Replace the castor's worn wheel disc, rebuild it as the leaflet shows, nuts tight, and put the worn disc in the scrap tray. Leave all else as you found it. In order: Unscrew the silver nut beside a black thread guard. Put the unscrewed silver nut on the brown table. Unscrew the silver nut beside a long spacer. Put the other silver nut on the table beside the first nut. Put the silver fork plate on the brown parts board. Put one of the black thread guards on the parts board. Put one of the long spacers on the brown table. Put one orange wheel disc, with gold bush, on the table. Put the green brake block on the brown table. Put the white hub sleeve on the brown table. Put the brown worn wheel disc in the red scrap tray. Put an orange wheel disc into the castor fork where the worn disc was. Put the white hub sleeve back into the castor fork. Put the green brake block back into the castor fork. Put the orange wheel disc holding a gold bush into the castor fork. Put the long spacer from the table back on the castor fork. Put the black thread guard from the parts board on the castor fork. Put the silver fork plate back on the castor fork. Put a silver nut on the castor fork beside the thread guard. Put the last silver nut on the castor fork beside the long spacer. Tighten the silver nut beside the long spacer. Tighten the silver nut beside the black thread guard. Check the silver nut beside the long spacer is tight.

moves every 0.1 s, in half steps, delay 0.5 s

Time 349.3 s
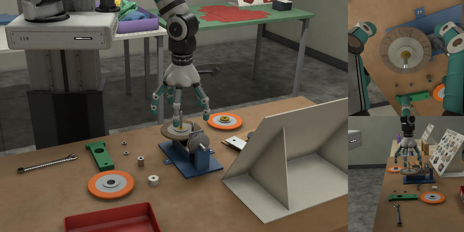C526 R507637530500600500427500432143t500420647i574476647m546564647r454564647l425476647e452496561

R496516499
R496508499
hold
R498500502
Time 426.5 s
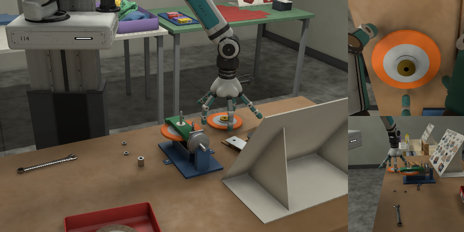C526 R546662572500600500451500413142t500421647i613464629m547564646r454564646l387463629e478524582

Rm500501500
Rt500501500m499499500r502498501
Rt500504500m497496500r504495501
Rt500504500
Rt500503500m497496500r503496500
Rt500502500m497496500r502497500
Rt500502500m497496500r502497500
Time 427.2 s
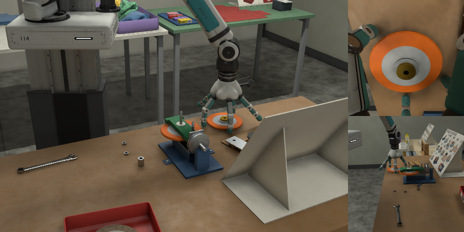C526 R546663572500600500451500413139t500423647i613464629m545563647r454563646l387463629e478524582

Rt500503500m497496500r502496500
Rt500503500m497496500r502497500
Rt500504500m497496500r503497500
Rt500504500m500499500r503497500
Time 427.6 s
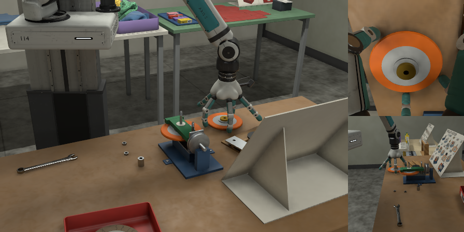C526 R546663572500600500451500413128t500427647i613464629m542558647r458558647l387463629e478524582

Rt500499500r503496500
Rt500505500i498500501m496495500l501501501
Rt500513500i495501505m492490500r505492500l504502503
Rt500519500i494502505m489486500r508488500l506502506
Ri494502505r509488500l506502505
Rt500519499i494502505m490485499r510487499l506502505
R498498500i494502505l506502505
Ri494502504l506502504
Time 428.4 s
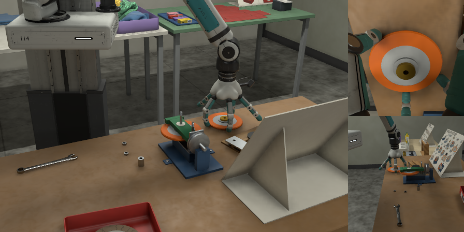C526 R546663572500600500451500413119t500430647i612464630m539554646r461554647l388464630e478524582

Ri494502504l506502504
Ri494502504l506502504
Ri493502504l506502504
hold
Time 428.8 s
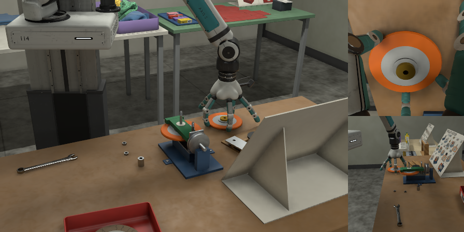C526 R546663572500600500451500413117t500432647i605466636m538553646r461553647l395466636e478524582

hold
R498494502i496501502
R498488502
R498478502
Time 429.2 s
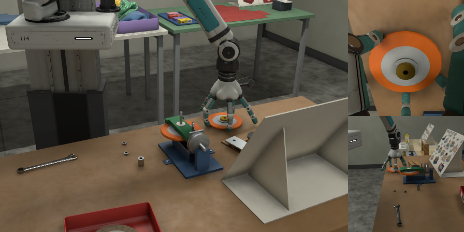C526 R546663572500600500451500413117t500432647i597468641m538553646r461553647l403468641e478524582

R498468502
R498456500
R498446498
R496436497
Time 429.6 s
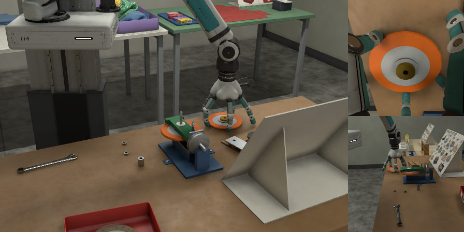C526 R546663572500600500451500413117t500432647i592470644m538553646r461553647l406470644e478524582

R496426499
R500418500
R500416502
R498418502500502500500
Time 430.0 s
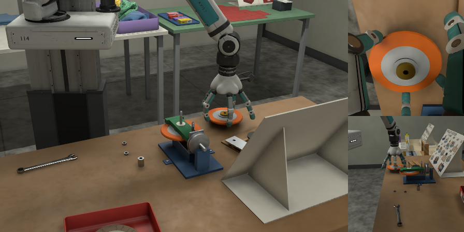C526 R546656572500600500451500413117t500432647i590470645m538553646r461553647l406470644e475517582

R492422497500504500500
R479438477500508502500
R463456458500510502500
R451474447500510500500
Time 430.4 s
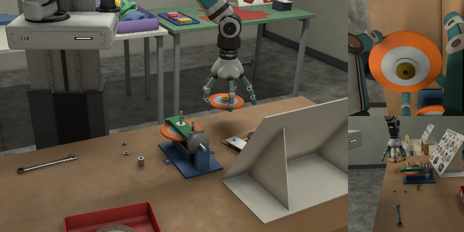C526 R546640572501600500451500413117t500432647i590470645m538553646r461553647l406470644e469507583

R448486442500512500500
R446496442500514500500
R445502444500514500500
R441504443500514500500
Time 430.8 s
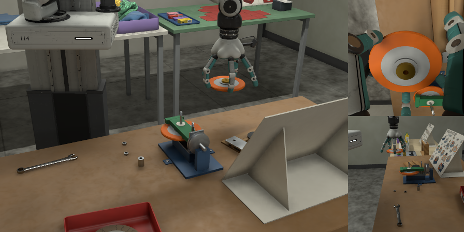C526 R543626569500600500448500415117t500432647i590470645m538553646r462553646l406470644e463498582

R437502443500514502500
R439502443500514502500
R445500444500512500500
R447498444500512500500
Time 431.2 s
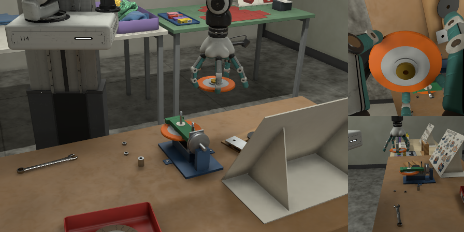C526 R532624556501600500440500420117t500432647i590470645m538553646r462553646l406470644e457493576

R449498446500510500500
R454502453498508500500
R461508464498506502500
R471516476
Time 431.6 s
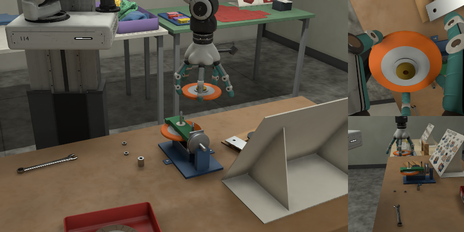C526 R520625544500600500432500427117t500432647i590470645m538553646r462553646l406470644e451490571

R482522485500502500500
R491518495
R496508499
R498502502
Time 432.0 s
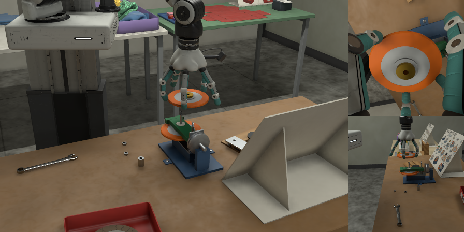C526 R510626533501600500427500431117t500432647i590470645m538553646r462553646l406470644e447489566

hold
hold
hold
R496498501
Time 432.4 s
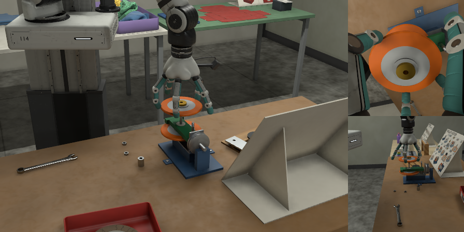C526 R507630530500600500426500432117t500432647i590470645m538553646r462553646l406470644e448491564

R496500499
R496500499
R498502500
R498502502
R498502502
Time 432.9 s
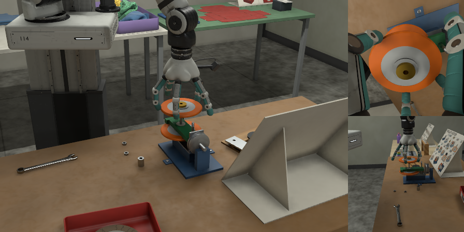C526 R507631530500600500426500432117t500432647i590470645m538553646r462553646l406470644e448491564

R498502502
R500502500
R500500500
R498500502
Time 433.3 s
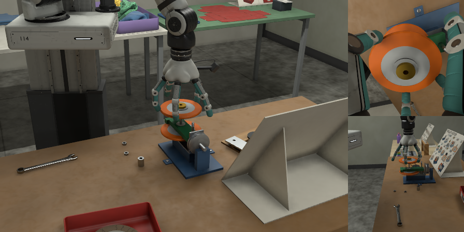C526 R507632529500600500426500432117t500432647i590470645m538553646r462553646l406470644e449491563

R496502501
hold
Ri499501500r509486500
hold
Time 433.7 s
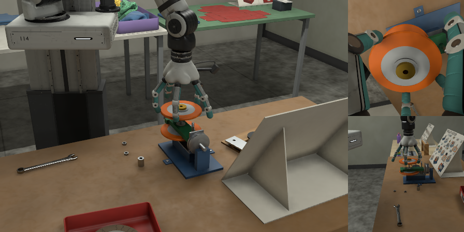C526 R507633529500600500426500432117t500432647i590470645m538553646r462553646l406470644e449492563

R498498502
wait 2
R498498502
R500500502
R499504504
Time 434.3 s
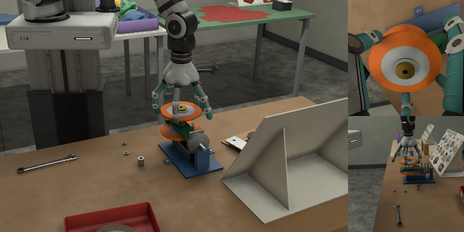C526 R507633529500600500426500432117t500432647i589471645m538553646r461553647l406470644e450492563

R499506504
R497506504
R498506502
R498508502
R496510501
R496508501
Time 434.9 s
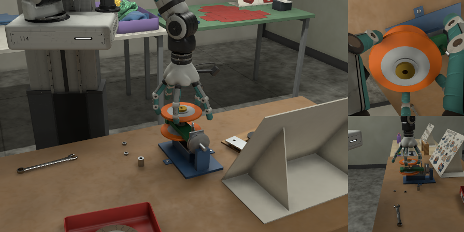C526 R507634529500600500426500432117t500432647i589471645m538553646r461553647l406470644e450493562

R496508501
R498508502
R500508502
R500506502
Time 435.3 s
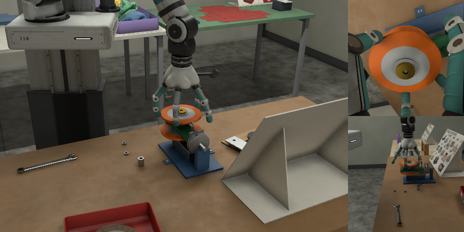C526 R507637529500600500426500432117t500432647i589471645m538553646r461553647l406470644e451495562

R498506502
R498506502
R498506502
R498504502
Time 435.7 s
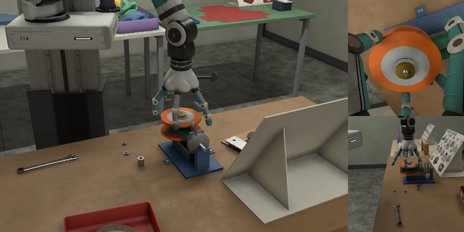C526 R507639529500600500426500432117t500432647i589471645m538553646r461553647l406470644e453496561

R498502502
R498502502
R498502502
R498502502
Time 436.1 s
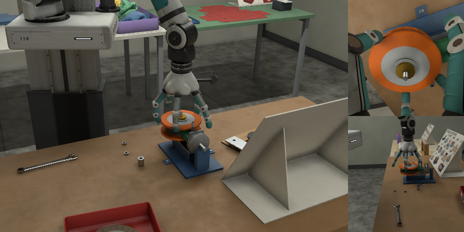C526 R507641529500600500426500432117t500432647i589471645m538553646r461553647l406470644e453497561

R500504502
R498496502
R498496502
hold
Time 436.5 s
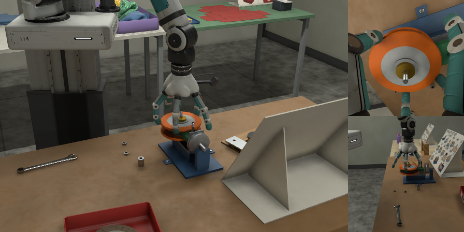C526 R507642529500600500426500432117t500432647i589471645m538553646r461553647l406470644e454498560

hold
hold
hold
Rt500512500m494490500r507491500
R498498502t500503500m499498500r502498500
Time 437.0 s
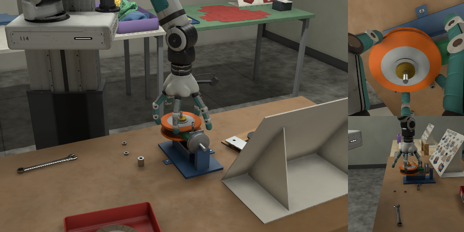C526 R507642529500600500426500432117t500431647i589471645m538553646r461553647l406470644e454498560

Rt500499500m500501500r500501500
Rm500501500r499501500
hold
Rt500499500m500501500r499501500
Rt500497500m502503500r498503500
Rt500492500i510497495m506507500r495507500l492497495
Ri513496492m506507500l487496491
Ri513496492l487496490
Rt500499500i512496492r499502500l490497491
Rt500501500i509497494l493497494
Ri508497494l495498496
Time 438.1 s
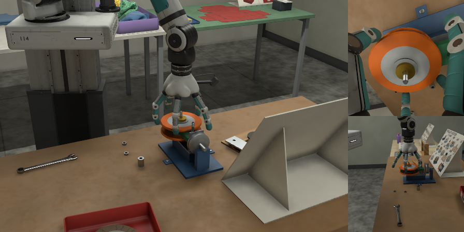C526 R507642529500600500426500432129t500426647i592471644m541558646r458558647l404469643e454498560

Rt500501500l497499498
Rt500501500
Ri502499498
Rl499500499
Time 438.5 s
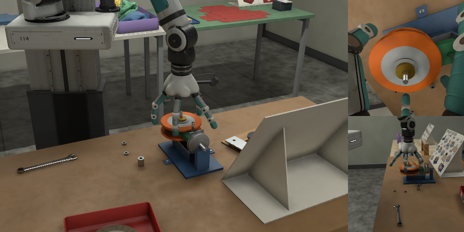C526 R507642529500600500426500432138t500422647i608465633m545562646r455562647l390464632e454498560

hold
R498494502
R498486502l498499498
R498476502
R498468502t500502500m498497500r501498500
R497456504t500506500m496494500r503496500
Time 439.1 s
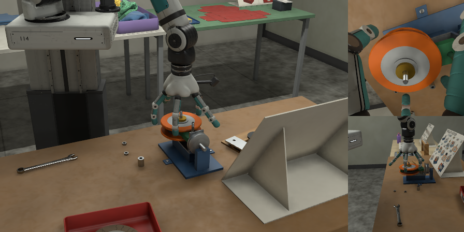C526 R507642529500600500426500432138t500423647i612463630m545562646r455562647l389464631e454498560

R494446501t500509500m495492500r505493500
R489442494t500510500m494491500r506492500
R480450483t500507500m494491500r507491500
R468468471t500505500m493491500r507491500
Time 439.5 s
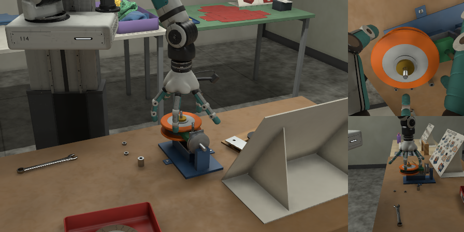C526 R507638529500600500426500432137t500424647i612463630m545562646r455562647l387463629e452495561

R459486464500504500500t500505500m493491500r507491500
R455496459500510500500t500506500m493491500r507491500
R455500459500514500500t500507500m493491500r507491500
R453502463500520502500t500508500m493491500r507490500
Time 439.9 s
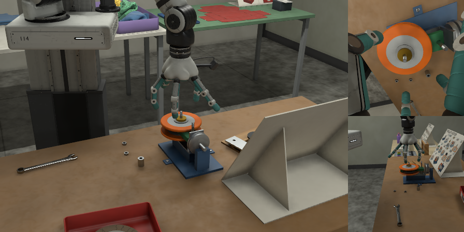C526 R505627528500600500426500432114t500435647i612463630m538552646r462553647l387463629e446489564

R452502467500524502500t500509500m493491500r507490500
R452500467500528500500t500510500m493490500r507490500
R452500465498532500500t500510500m493490500r506491500
R452504465498534500500t500511500m494491500r506491500
